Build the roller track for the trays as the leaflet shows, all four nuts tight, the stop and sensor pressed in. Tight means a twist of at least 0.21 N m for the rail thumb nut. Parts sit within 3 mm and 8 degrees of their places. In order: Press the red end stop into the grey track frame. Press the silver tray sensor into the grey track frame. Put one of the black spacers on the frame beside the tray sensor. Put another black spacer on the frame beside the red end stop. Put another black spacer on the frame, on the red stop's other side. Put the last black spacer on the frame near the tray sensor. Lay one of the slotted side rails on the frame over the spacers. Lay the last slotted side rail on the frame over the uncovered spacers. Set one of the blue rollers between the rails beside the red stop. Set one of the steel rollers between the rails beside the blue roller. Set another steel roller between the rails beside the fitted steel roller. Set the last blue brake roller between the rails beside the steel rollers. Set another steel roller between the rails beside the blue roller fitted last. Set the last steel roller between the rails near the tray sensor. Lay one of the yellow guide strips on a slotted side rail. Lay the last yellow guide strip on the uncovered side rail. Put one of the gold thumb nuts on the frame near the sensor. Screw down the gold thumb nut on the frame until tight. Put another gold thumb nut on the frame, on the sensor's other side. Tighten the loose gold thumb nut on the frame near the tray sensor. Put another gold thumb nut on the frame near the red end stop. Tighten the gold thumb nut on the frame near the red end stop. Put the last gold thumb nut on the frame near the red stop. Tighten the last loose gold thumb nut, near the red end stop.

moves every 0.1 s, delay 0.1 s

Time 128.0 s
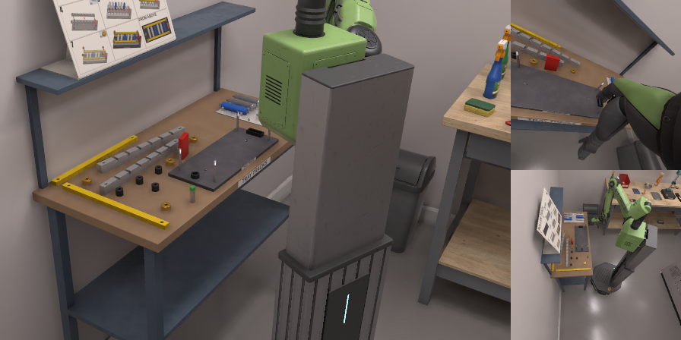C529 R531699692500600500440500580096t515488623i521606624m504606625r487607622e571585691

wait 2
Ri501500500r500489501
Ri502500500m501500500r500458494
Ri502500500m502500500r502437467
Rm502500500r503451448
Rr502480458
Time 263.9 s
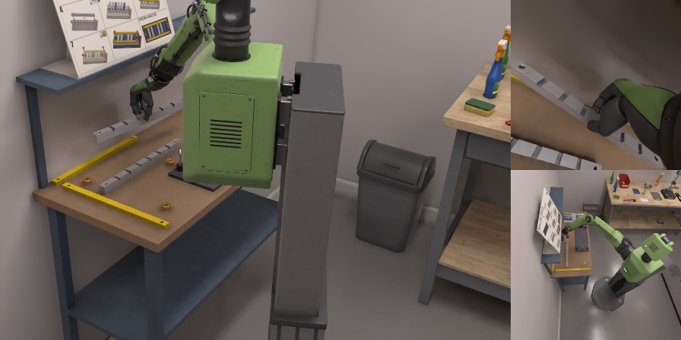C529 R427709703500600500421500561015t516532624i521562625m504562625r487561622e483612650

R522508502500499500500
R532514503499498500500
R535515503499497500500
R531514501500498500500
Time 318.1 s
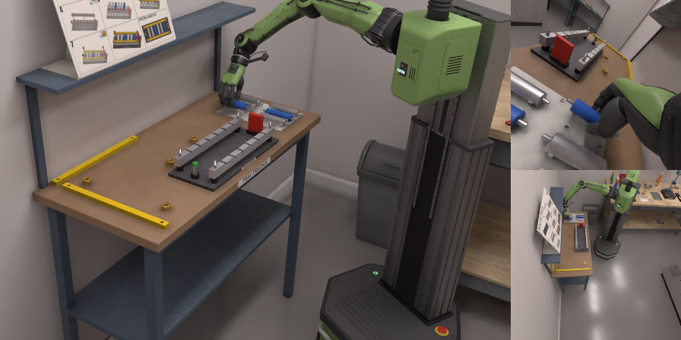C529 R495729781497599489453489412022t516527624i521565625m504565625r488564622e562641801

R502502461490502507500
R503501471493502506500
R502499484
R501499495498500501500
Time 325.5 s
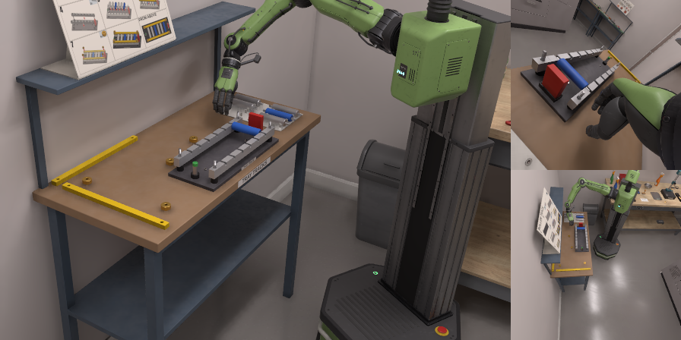C529 R492725758497600499475498403033t515523625i521571625m504570625r487571622e550630789

R507512527501500497500
R505505514
hold
hold
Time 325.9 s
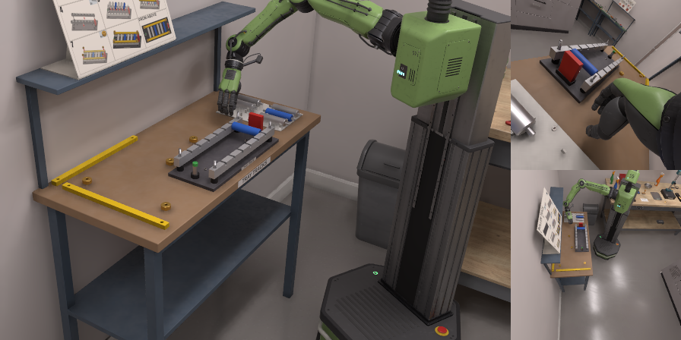C529 R495728765500600499475499403033t515523625i521571625m504570625r487571622e551633791

R500500499
hold
R500496500e499495499
R500490500e500489499
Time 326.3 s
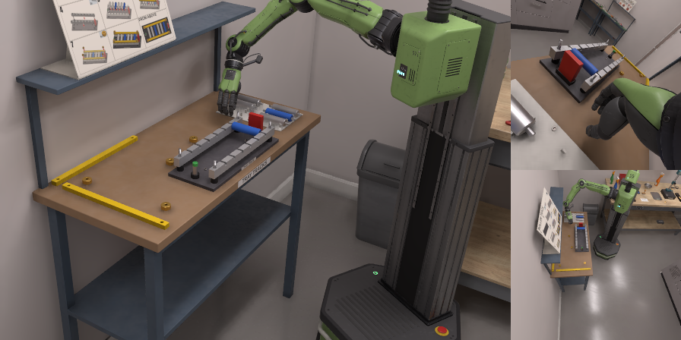C529 R495728765500600500475500403033t515523625i521571625m504570625r487571622e551632791

R501488500e500488500
R501493500
hold
hold
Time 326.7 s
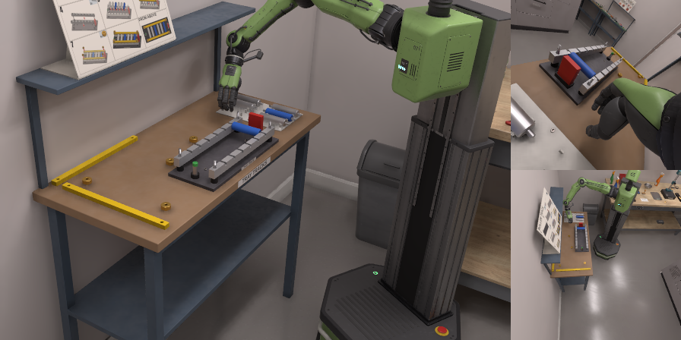C529 R495725765500600500475500403033t515523625i521571625m504570625r487571622e551629791

hold
R500499499
R501499500
R501501509499502500500
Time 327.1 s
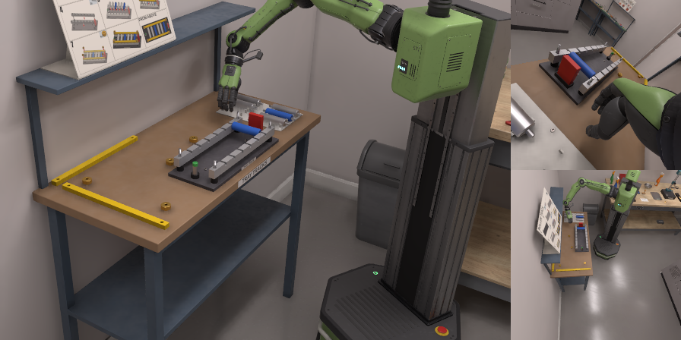C529 R495725765500600500475500403033t515523625i521571625m504570625r487571622e551629791

R502503522498504499500
R504503535496507499500
R506503543494508499500
R506499546493509500500
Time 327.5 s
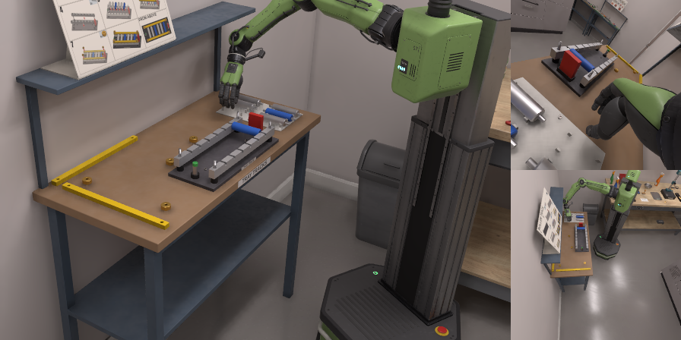C529 R497726778501600494467494406033t515523625i521571625m504570625r487571622e557635797

R506495545492509501500
R508495539493508501500
R509498530494506501500
R508503520497504501500
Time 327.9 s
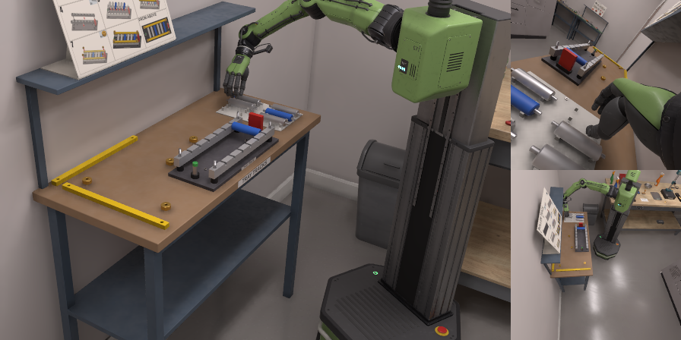C529 R501724795497598483456483412033t515523625i521571625m504570625r487571622e565642803

R507506513500503500500
R504507507502502499500
R502506502
R500504499502501500500
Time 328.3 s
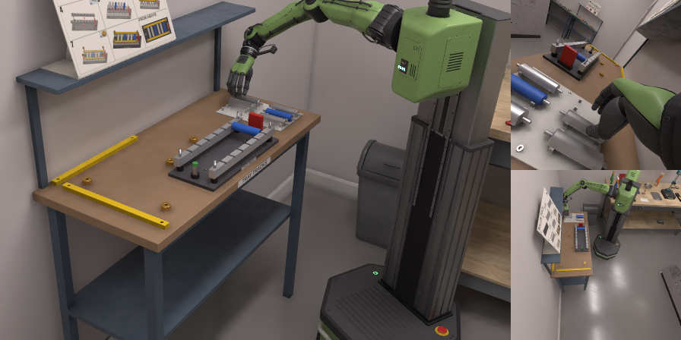C529 R503727798497599484453484413033t515523625i521571625m504570625r487571622e567644804

hold
R500500500
hold
R501499500500500500500
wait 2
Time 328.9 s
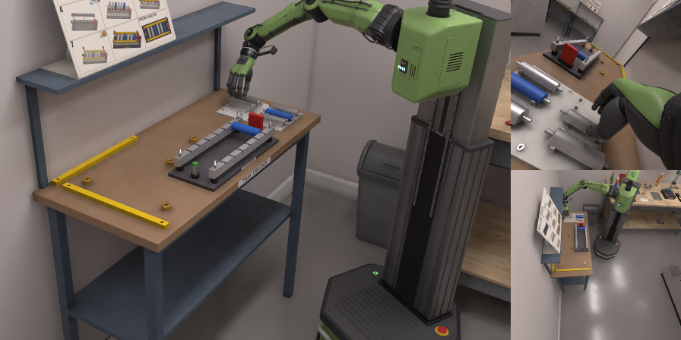C529 R503727798497599484453485413033t515523625i521571625m504570625r487571622e567644804

R501504499501501500500
R501509499503502500500
R501512498505502499500
R500513498507502499500
R500512498507502499500
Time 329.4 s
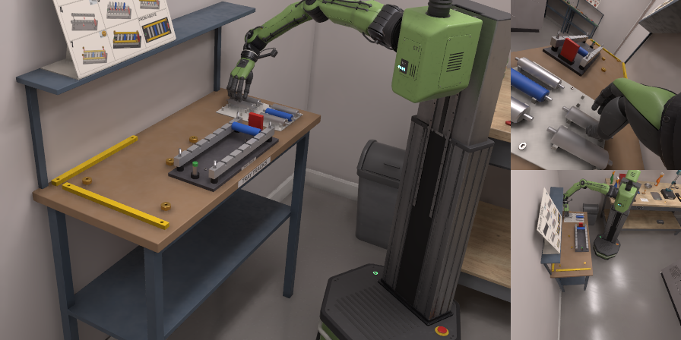C529 R503731798498599490451490414033t515523625i521571625m504570625r487571622e566643804

R500511499507501499500
R500508499505501500500
R500505499504501500500
R500502499
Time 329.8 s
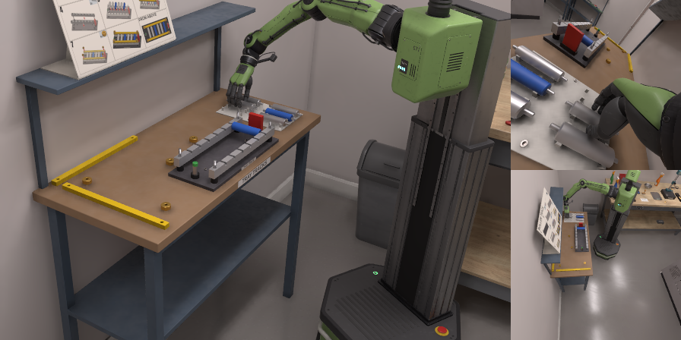C529 R503736798499600498449498414032t515523625i521571625m504570625r487571622e565642803

hold
hold
Rt500505500i500495500m500496500r501495500
R500500500t500506500m500495500r501494500
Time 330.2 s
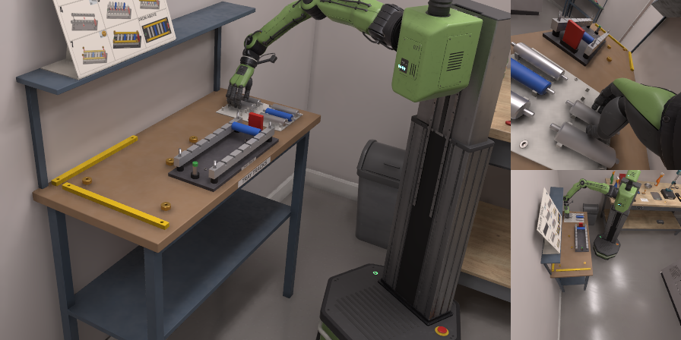C529 R503736798500600500449499414030t515524625i521570626m504570625r487570622e564642803

Rt500506500i500495500m500495500r500494500
Rt500501500i500494500m500495500r500494500
Rt501507498i500496499m500498499r500498499
Rt502518495i499491497m500496498r500496499
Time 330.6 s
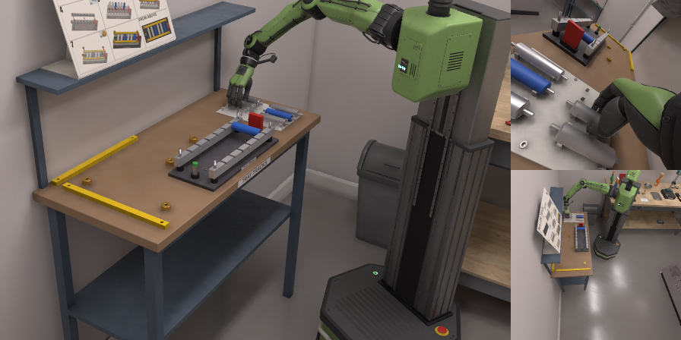C529 R503736798499600500449499414024t515526625i521565626m504565626r487565622e564642803

Rt503529490i499487495m500494497r500495498
Rt503529489i499485495m500493497
Rt503529489i499484495m501491497
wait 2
R500491501495499500500
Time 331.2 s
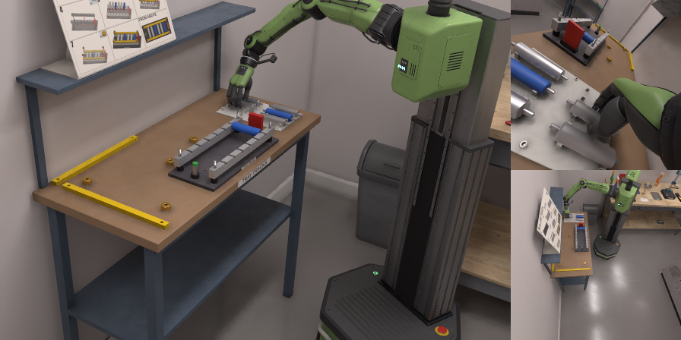C529 R503736798499600499449499414021t515529624i520565625m504566625r487566622e564642803

R499483500490498501500
R494479487490498500500
R488480472494499499500
R483484458497500499500t500528489i500483494r501496499
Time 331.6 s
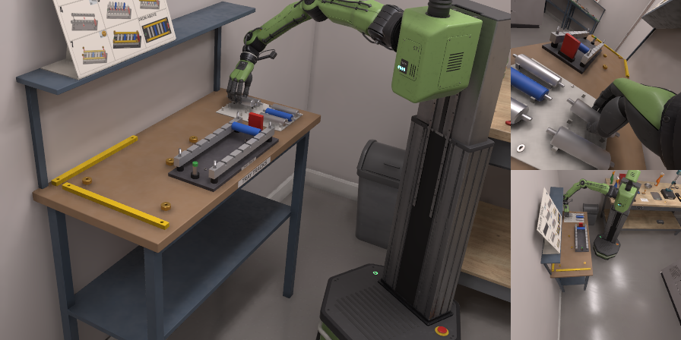C529 R501729794499599488451489413021t517529624i520566626m504565625r487564622e564641803

R482488452498503499500
R481488451498505500500
R480484453498506501500
R481480455498506502500
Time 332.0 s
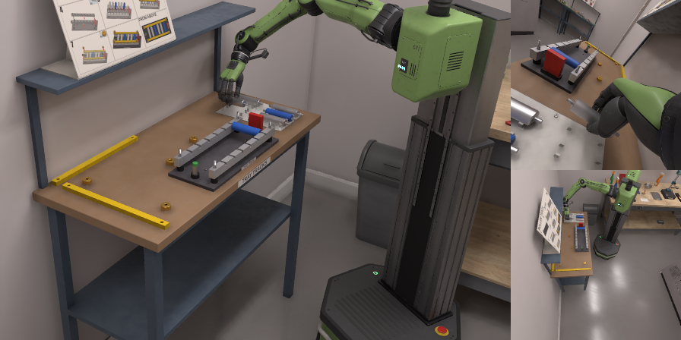C529 R492724775499599485447487416021t516529624i521565625m504565625r488564622e559635799

R483477455498505502500
R488478453
R495480450501501501500t499528489m500492497
R504485449504498499500
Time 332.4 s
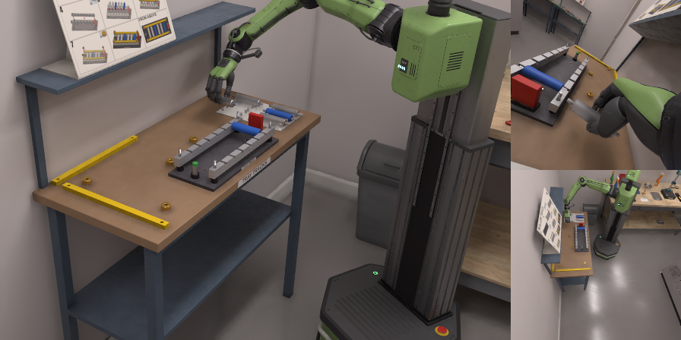C529 R485715755496599484443485420021t516529624i521565625m504565625r488564622e555627794

R513490448506496498500
R520495449506495498500
R524496451506495498500
R526495454506495498500
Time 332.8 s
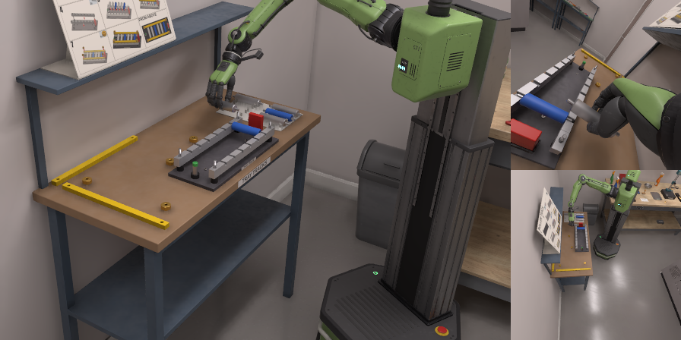C529 R490711733500600493447494416021t516529624i521565625m504565625r487564622e547615782

R528494458505496499500
R526494467503497499500
R521495477502498499500
R511497488
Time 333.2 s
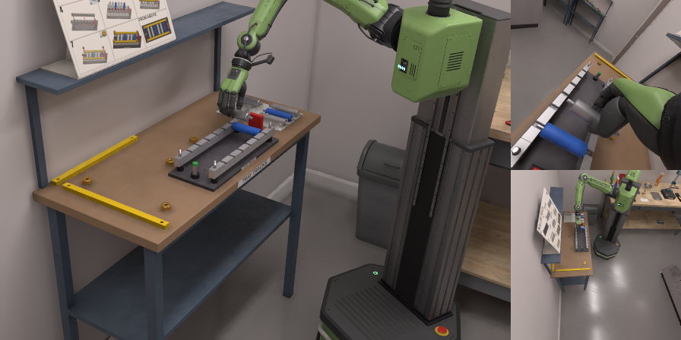C529 R500709717502600500451501413021t516529624i521565625m504565625r487564622e544606771

Rt498528490
R500499500
hold
hold
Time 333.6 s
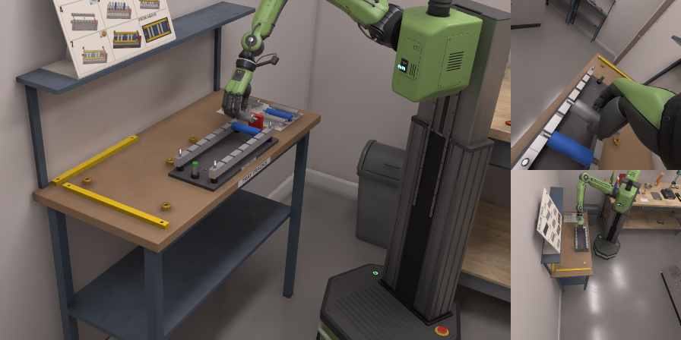C529 R502709715503600501451502413021t515528624i521565625m504565625r487565622e544606771

hold
R500502500e500503501
R500509500e500510501
R500517499e500517499
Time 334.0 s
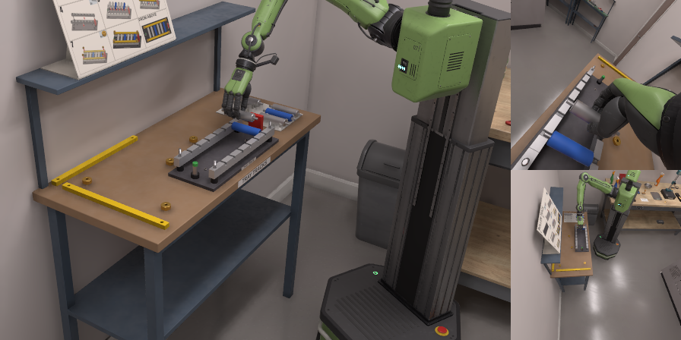C529 R502710715503600500452502413021t514528625i521565625m504565625r487565622e544608771

R500522499e500521498
R499523499e500522499
R500519499e500521500
R500512499e500513500
